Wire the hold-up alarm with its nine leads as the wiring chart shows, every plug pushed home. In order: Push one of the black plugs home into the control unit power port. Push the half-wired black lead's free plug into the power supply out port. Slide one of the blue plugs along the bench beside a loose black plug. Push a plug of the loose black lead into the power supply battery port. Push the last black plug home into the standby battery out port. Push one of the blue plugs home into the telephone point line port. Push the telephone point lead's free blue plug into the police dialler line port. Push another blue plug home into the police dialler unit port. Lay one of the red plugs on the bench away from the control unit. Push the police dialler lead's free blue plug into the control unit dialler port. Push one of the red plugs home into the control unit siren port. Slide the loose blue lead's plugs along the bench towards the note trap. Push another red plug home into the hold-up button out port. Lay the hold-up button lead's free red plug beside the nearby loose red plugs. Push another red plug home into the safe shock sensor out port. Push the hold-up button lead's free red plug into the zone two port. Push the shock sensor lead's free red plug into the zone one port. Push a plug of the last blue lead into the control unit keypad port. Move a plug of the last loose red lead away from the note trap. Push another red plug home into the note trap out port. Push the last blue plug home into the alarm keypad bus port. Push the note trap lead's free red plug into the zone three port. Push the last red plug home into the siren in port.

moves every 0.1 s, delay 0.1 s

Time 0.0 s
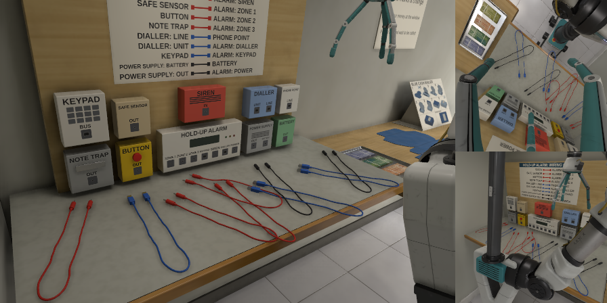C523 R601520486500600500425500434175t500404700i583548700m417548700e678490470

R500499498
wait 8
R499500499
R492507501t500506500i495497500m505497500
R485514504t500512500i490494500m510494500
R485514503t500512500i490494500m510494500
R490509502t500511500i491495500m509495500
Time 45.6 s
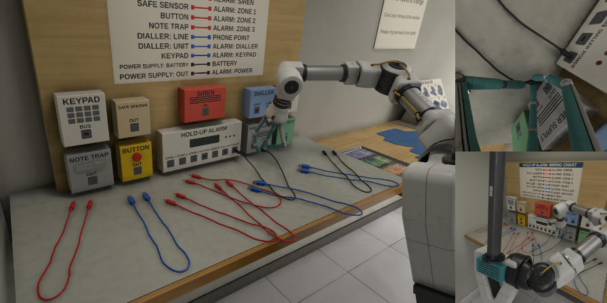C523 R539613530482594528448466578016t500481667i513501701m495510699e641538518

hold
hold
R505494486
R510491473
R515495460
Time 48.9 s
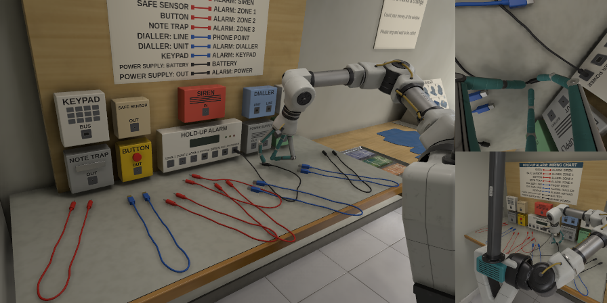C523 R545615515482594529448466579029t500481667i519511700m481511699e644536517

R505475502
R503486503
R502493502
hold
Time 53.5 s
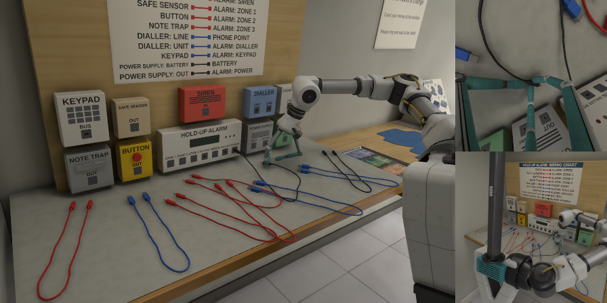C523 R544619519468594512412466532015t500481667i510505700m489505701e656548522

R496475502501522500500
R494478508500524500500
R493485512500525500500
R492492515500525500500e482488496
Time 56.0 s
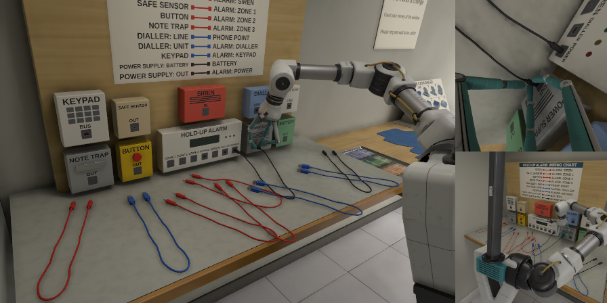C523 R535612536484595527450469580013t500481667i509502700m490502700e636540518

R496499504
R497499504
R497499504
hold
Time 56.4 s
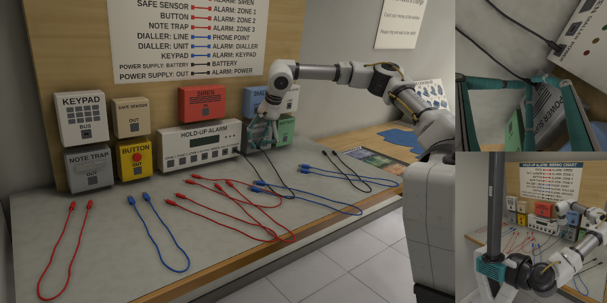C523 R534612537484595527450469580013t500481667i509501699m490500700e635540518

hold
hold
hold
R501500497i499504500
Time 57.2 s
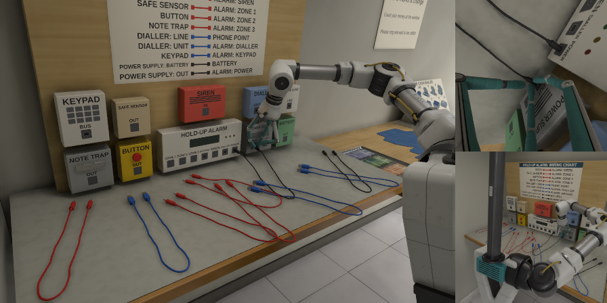C523 R535612536484595527450468580014t500481667i510508700m493505700e636540518

Ri492500499m510498497
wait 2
Ri506503500m494503500
Ri505503499m496503499
Rm496503499
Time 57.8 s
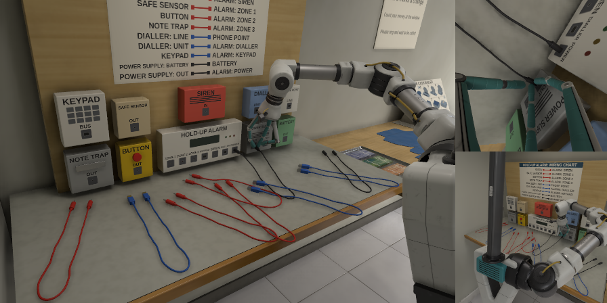C523 R535612536484595527450468580017t500481667i510510701m490506700e636540518

R500499499i503501500m495503500
Ri502499500m497501500
Ri501498500
Ri501497499
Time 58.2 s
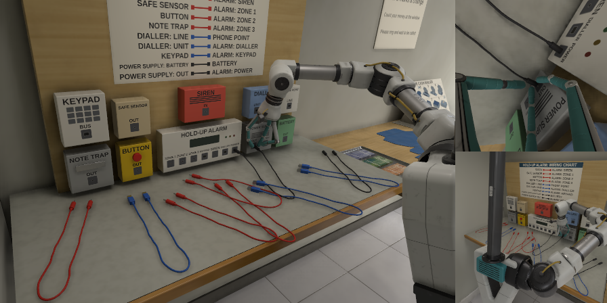C523 R534612536484595527450468580024t500481667i515511700m485509700e636540518

hold
hold
R503501494501499501500
R506504489501498501500e506499501
R508506487502498501500
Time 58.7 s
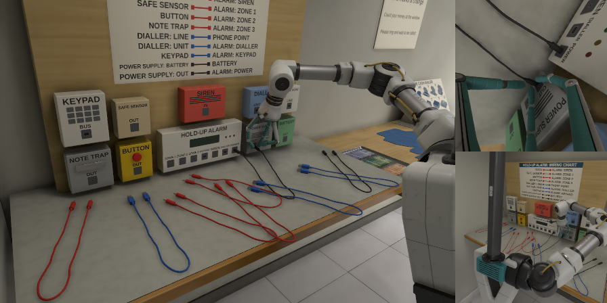C523 R535613535483595528449468580023t500481667i515509699m485509700e637540518

R507505488502498501500
R505503492m499500500
hold
R501500497
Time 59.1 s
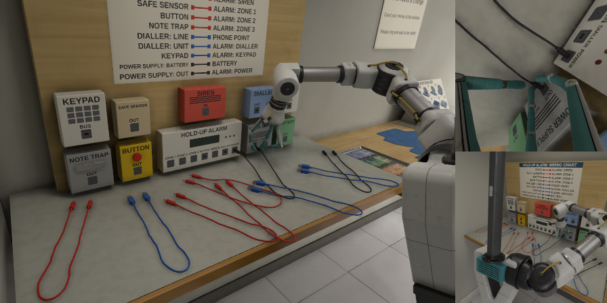C523 R537615532482594529448466578024t500481667i515509699m485509700e639539518

R500499498
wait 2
Ri490494498m510494498
hold
Ri490494498m510494498
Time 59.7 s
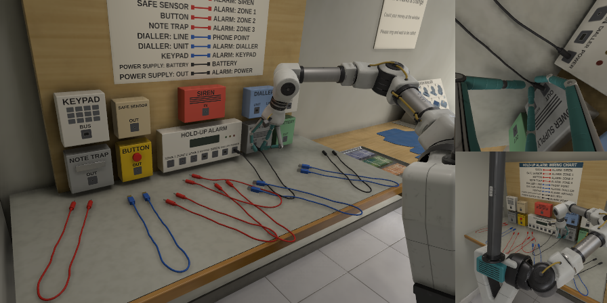C523 R537615532482594529448466578014t500481667i509505698m491505699e639539518

Ri490495497m511495496
Ri489495496m513495495
Ri488495495m514496495
Ri487495494m514497494
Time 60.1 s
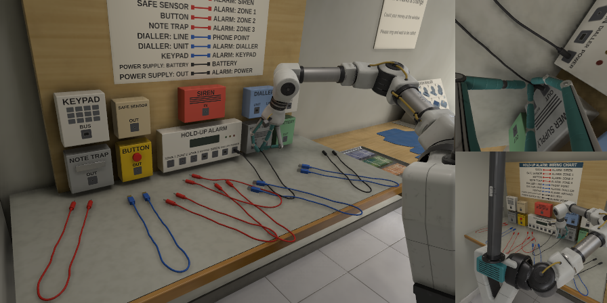C523 R537615532482594529448466578009t500481667i506502698m494502698e639539518

Ri486496494m515498494
Ri485498494m516499494
Ri487498496m516501494
Ri491498497m517502494
Ri493498498
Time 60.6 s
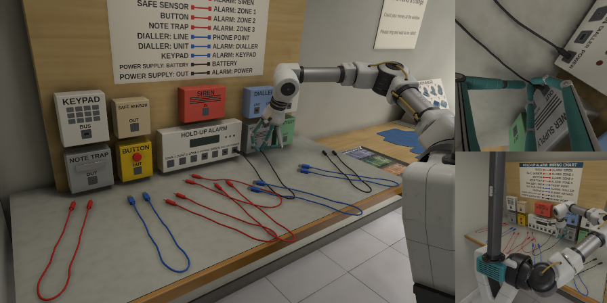C523 R537615532482594529448466578009t500481667i506502698m494502698e639539518

Ri491497497
Ri488497497
Ri486498496m516500495
Ri484499495
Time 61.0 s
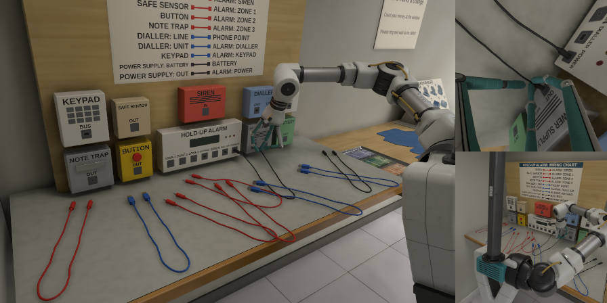C523 R537615532482594529448466578009t500481667i508502698m496503697e639539518

Ri483501494
R500498500m516499494
Ri483501494
hold
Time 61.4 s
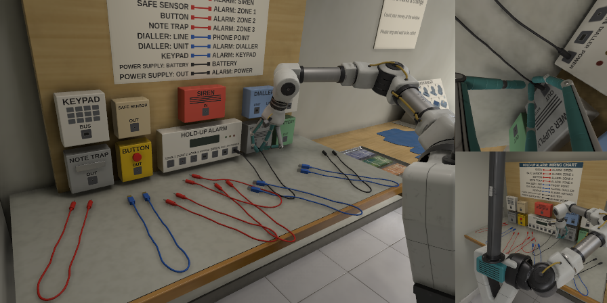C523 R537615532482594529448466578010t500481667i509503699m496502697e639539518

hold
R499497502
R498495505
R496494508
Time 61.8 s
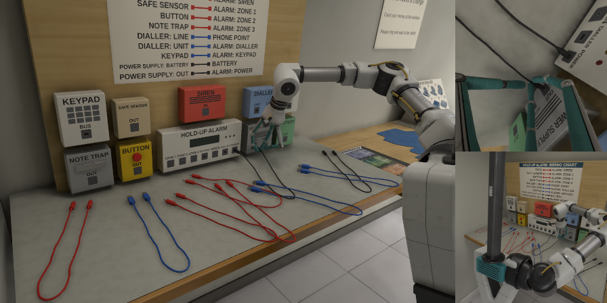C523 R537614532482594529448466578009t500481667i509502699m496501697e639539518

R494494510
R492495512
R491495513
R490496514
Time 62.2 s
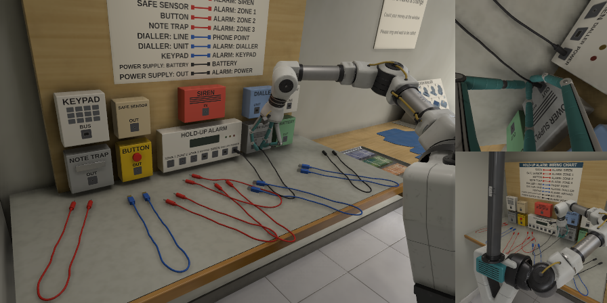C523 R536613535482594528448467578012t500481667i510495697m497493695e638539518

R489497514
R490499513m509507499
R492501513
R495502512i490509499
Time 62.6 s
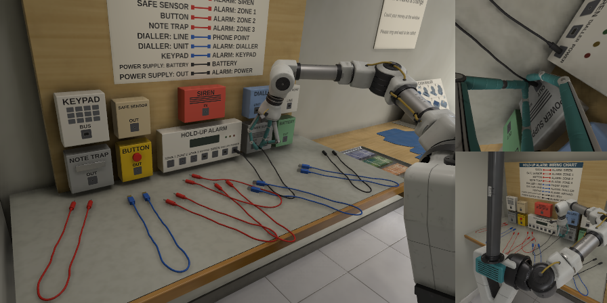C523 R534612536482594528447467578021t500481667i508487695m496484692e636540518

R497501512
R497499510
R497497508m507512501
R496498507
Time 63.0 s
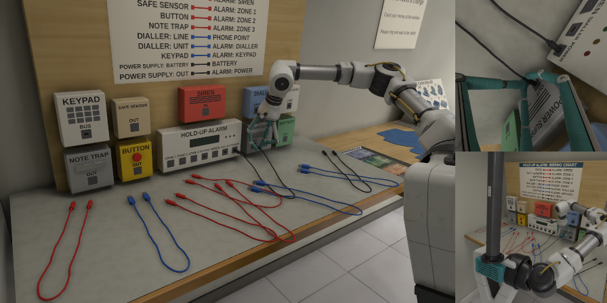C523 R534612537482594528447467578025t500481667i511484694m498482691e636540518

R496500506
R501501500
R507501493
R511501489
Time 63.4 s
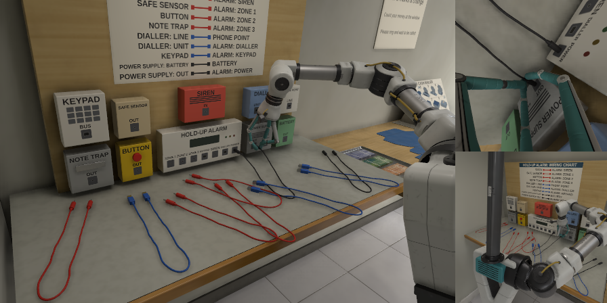C523 R534613537482594528448467578022t500481667i511487695m496485692e637540518

R512501487
R509500488i487505497m510503497
R505499491500500500500i487499496m511497495
R503498493i488498496m512493494
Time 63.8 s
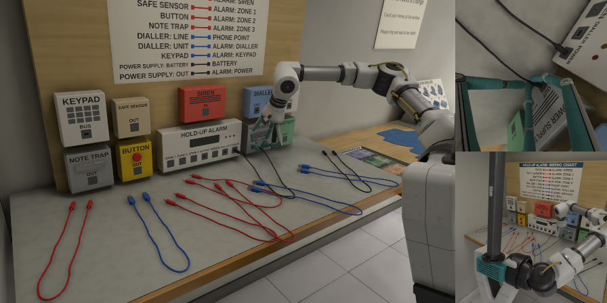C523 R537613534481594529448466578010t500481667i510498697m495496696e640539518

Ri489498496m512494494
Ri490499497m511498496
Rm507504499
hold
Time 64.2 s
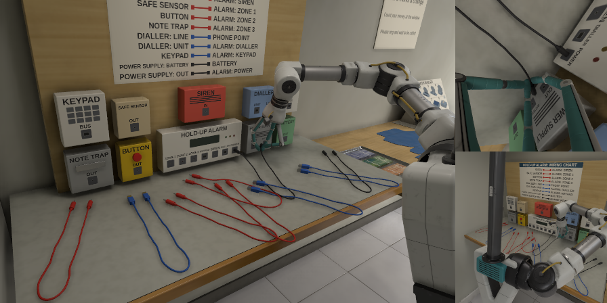C523 R537613533482594529448466578010t500481667i506501697m502491692e640539518

Ri494499498
R500499499i505503499m488507505
hold
Ri507500498m487505505
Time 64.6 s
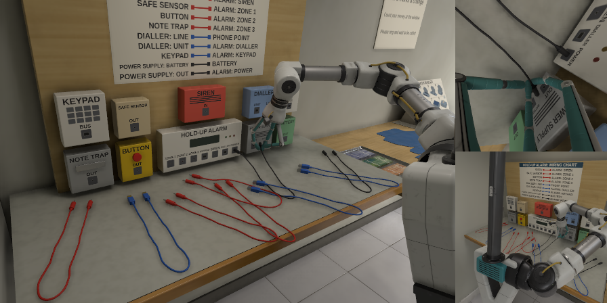C523 R537613533482594529448466578011t500481667i508503696m493497697e640539518

Ri508503500m488506504
Ri508505502m491508502
Ri505505503m495509501
Ri501503503m499507500
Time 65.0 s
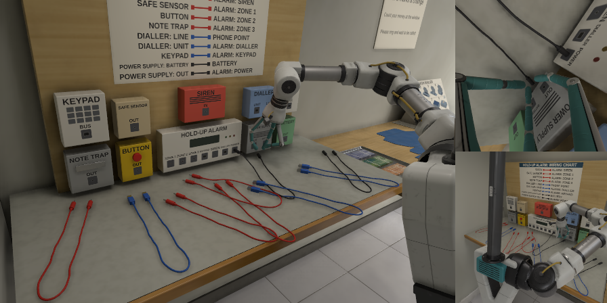C523 R537613533482594529448466578025t500481667i517508697m482505700e640539518

Ri500502502m501504500
hold
hold
R503486498
R506476499500501500500
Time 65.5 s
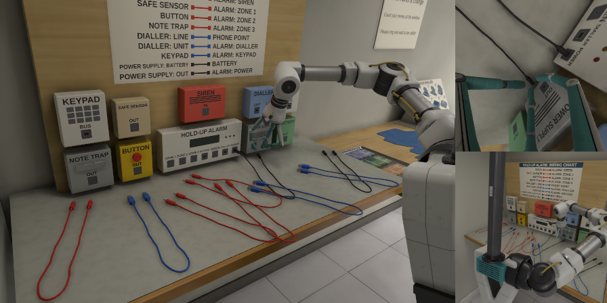C523 R537613533482594529448466578027t500481667i517510699m482509700e640539518

R510475504e510492498
R513484510
R511494511
R506498507500501500500
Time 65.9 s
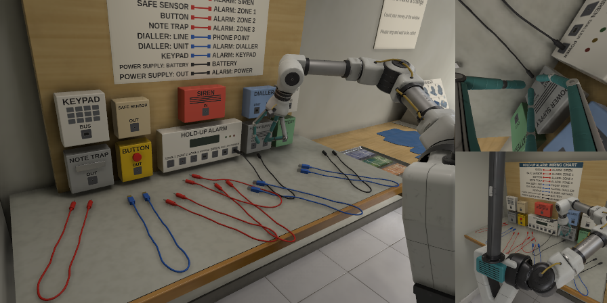C523 R541607535482594529449466579027t500481667i517510699m482509700e644537518

hold
hold
hold
hold
R496508498500506500500
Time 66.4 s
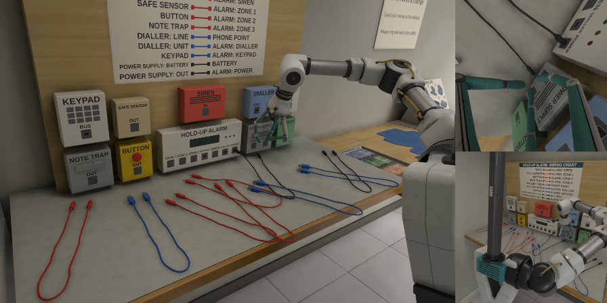C523 R542607536482594529449466579027t500481667i517510699m482509700e644537518

R492518497500512500500
R489528497500518500500
R488531498501519500500
R491529499501517500500
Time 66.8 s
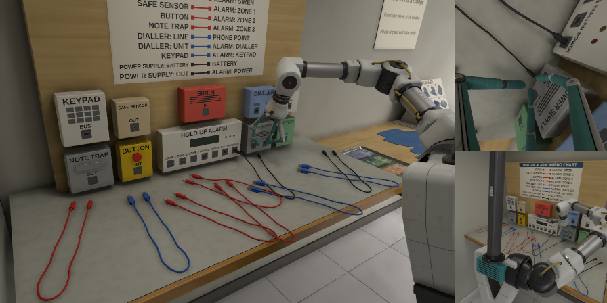C523 R539613536486594531460466585027t500481667i517510699m482509700e638538518

R494525500501512500500
R497519500500507500500
R499514499
R500508499
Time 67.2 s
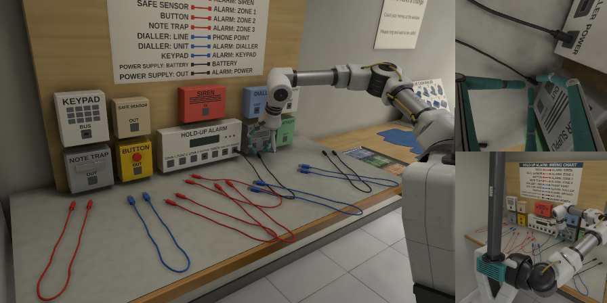C523 R538621536490594533472466590027t500481667i517510699m482509700e633541518

hold
hold
R500499499
hold
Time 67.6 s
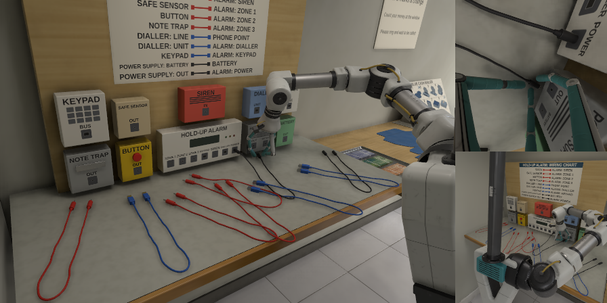C523 R538623536490594533472466590026t500481667i517510699m482509700e633541518

hold
Ri495497501m506497500
hold
Ri494497500m507497500
Ri494497499m506497499
hold
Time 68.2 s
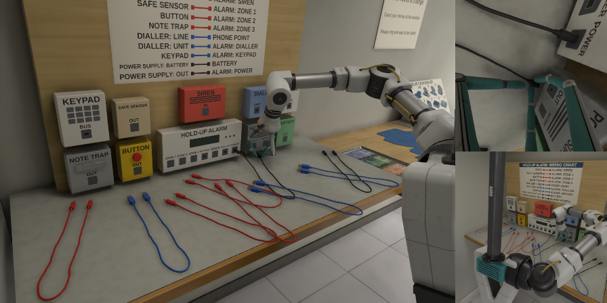C523 R538623537490594533472466590017t500481667i512506700m489506700e633541518

Ri492496499m507497499
Rm508497499
Ri491497499
Ri489497497m510497497
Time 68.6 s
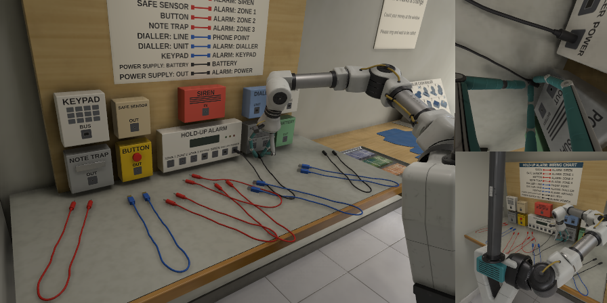C523 R538622537490594533472466590015t500481667i510505701m490505701e633541518

Ri487497496m512497496
Ri487498496m513498496
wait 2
R504493492500496500500
R508486487500491500500e514492500
R511476484500485500500e520492501
R510471485500481500500e523491502
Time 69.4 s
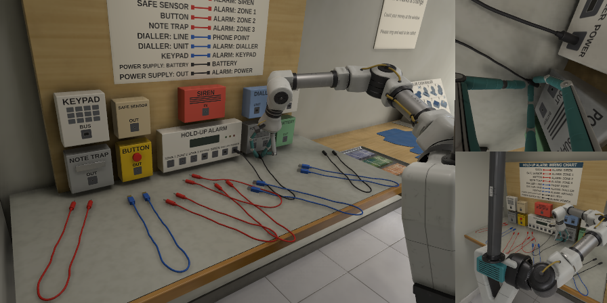C523 R539621534489594532467466588015t500481667i510505701m490505701e637539518

R504475488500481500500
R498483491500484500500
R496490494500489500500
hold
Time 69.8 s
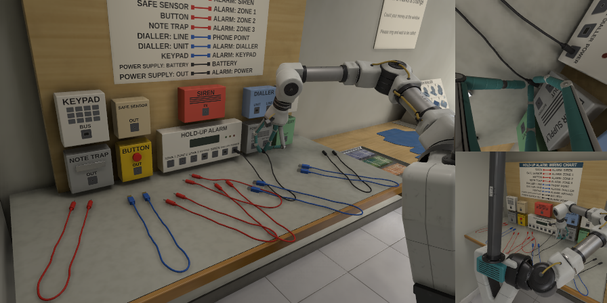C523 R540613531482594529451466580015t500481667i510505701m490505701e641538518

hold
R499498498
hold
hold
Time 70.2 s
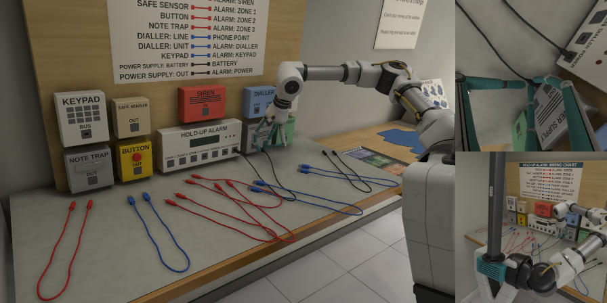C523 R539613530481594529448466578015t500481667i510505701m490505701e641538518

hold
R497498505499493499500
R494498511498488498500
R493498513498488498500
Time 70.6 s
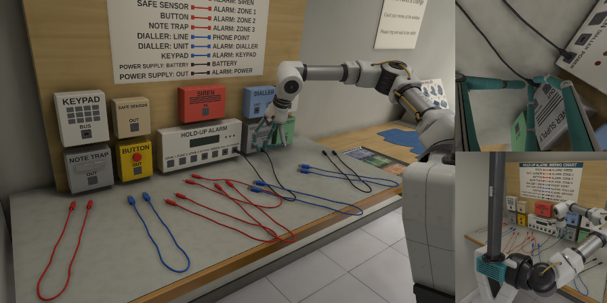C523 R538613532481594527443467576015t500481667i510505701m490505701e641539518

R494499510499492499500
R495498505
R496498503
R496498503
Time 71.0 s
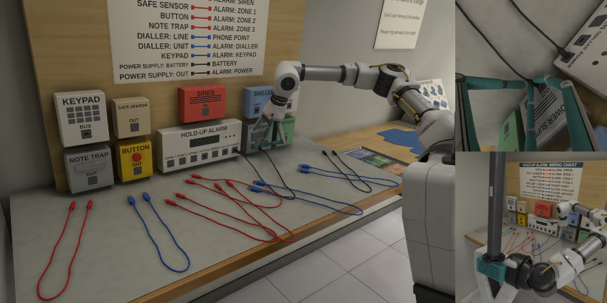C523 R536613534480595524438469572015t500481667i510505701m490505701e641541519

R496498504
R496497504
R496498505
R496498504
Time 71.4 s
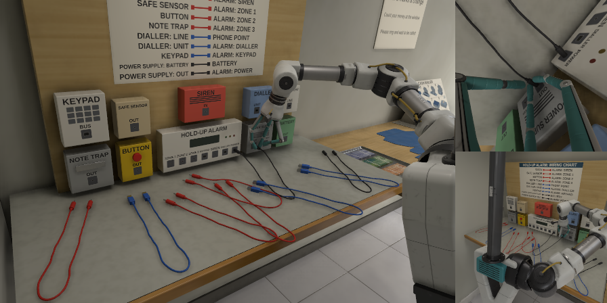C523 R535612536480595524438469572014t500481667i511503701m490502700e639541519

R497499505
R497498505
R497499505
hold
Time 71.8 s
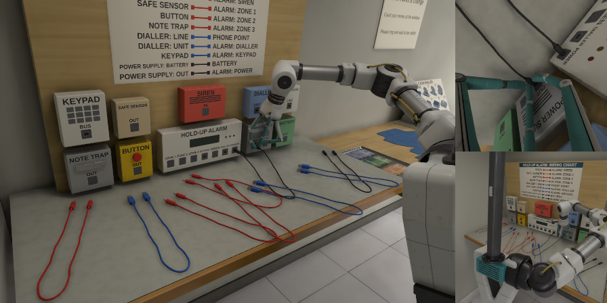C523 R534612537480595524438469572013t500481667i511501701m491499699e639541519

R498499502
hold
hold
R501499498
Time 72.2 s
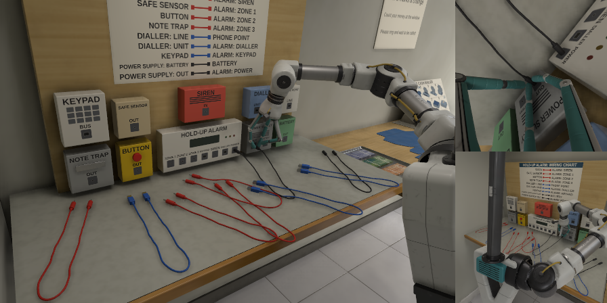C523 R534612537480595524438469572013t500481667i511502701m492498699e638541519

R503499495
R503499494
hold
hold
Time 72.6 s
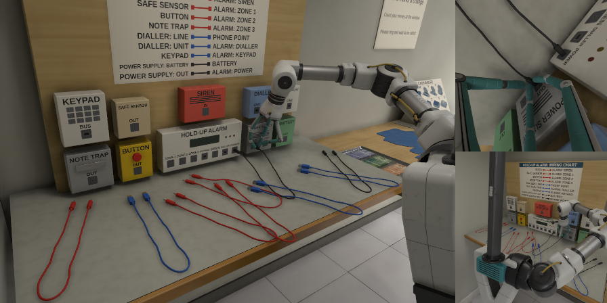C523 R535612536480595524438468572014t500481667i510505701m491502700e639541519

R501499498
hold
hold
hold
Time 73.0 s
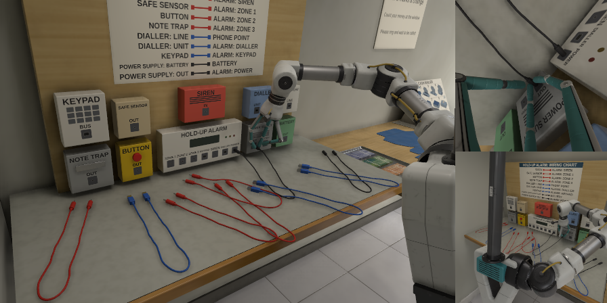C523 R535612536480595524438468572014t500481667i510506701m491503700e639541519

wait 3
Ri506504500m494503500
Ri506503499m495503499
hold
Ri503501500m495503500
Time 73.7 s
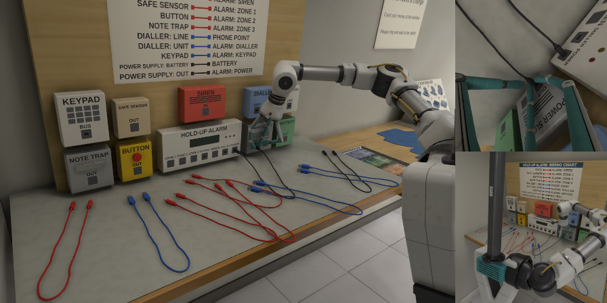C523 R535612536480595524438469572020t500481667i515509701m487505699e639541519

Ri500500499m497503500
Rm499503500
hold
hold
